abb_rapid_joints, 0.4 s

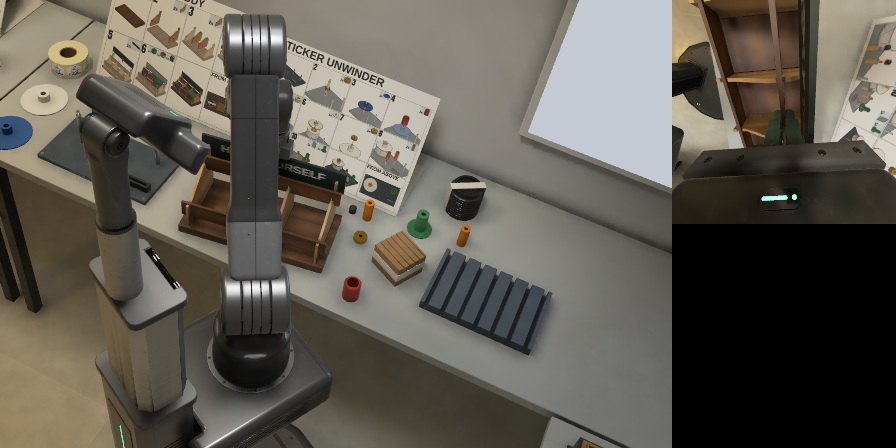R joints -60 38 98 0 43 113, 338 347 141, 0 0 -100, 80 60 0, 5. Torso joints 473. Base. Camera -449 -678 1507, 46 46 -76, 79 -60 11
MoveAbsJ [-59.7,38.5,98.2,0.1,43.3,112.9], vmax, fine, tool0;
g_MoveTo 5.0;
Set_torso [473.2];
Set_base [0.0,0.0,0.0];

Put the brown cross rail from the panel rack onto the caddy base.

MoveAbsJ [-59.6,41.0,98.8,0.1,40.1,112.8], vmax, fine, tool0;
g_MoveTo 0.1;
Set_base [-0.1,0.0,0.0];
